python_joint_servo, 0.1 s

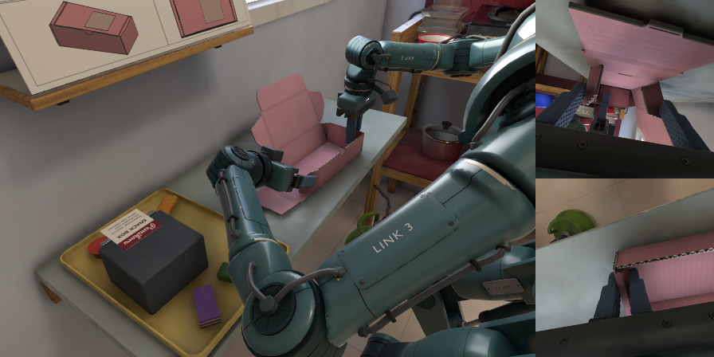R joints 62 32 -69 104 -112 101 -116, 432 -114 40, 0 0 -100, -4 100 0, 12. L joints 36 48 -47 97 110 -59 112, 453 114 45, 4 -86 -50, 100 5 0, 96. Torso joints 327. Base. Camera 68 621 475, 54 -61 -58, -76 -65 -2
right.servo_j([1.080, 0.555, -1.197, 1.819, -1.951, 1.758, -2.031])
right.gripper.move(0.012)
left.servo_j([0.621, 0.844, -0.815, 1.694, 1.923, -1.026, 1.961])
left.gripper.move(0.096)
torso.move(0.327)
base.move(0.000, 0.000, 0.000)

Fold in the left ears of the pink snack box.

right.servo_j([1.080, 0.553, -1.198, 1.819, -1.951, 1.757, -2.031])
right.gripper.move(0.011)
left.servo_j([0.616, 0.850, -0.815, 1.706, 1.921, -1.020, 1.965])
left.gripper.move(0.091)
